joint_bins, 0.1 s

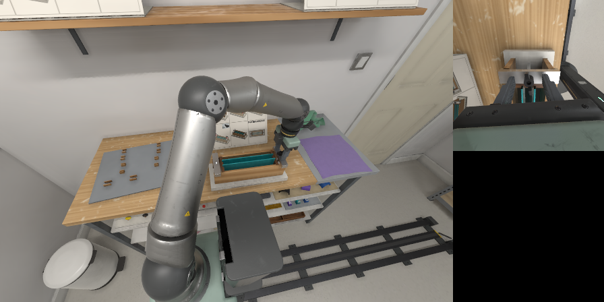R joints 113 39 -42 89 28 63 -166, -398 -351 988, 0 -1 -100, -7 100 -1, 50. Torso joints 516. Base. Head -100 48. Camera -81 72 1525, -12 -66 -74, -98 17 0

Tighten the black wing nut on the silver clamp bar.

130 127 131 129 126 126 129 23 129 128 128 128 128 128
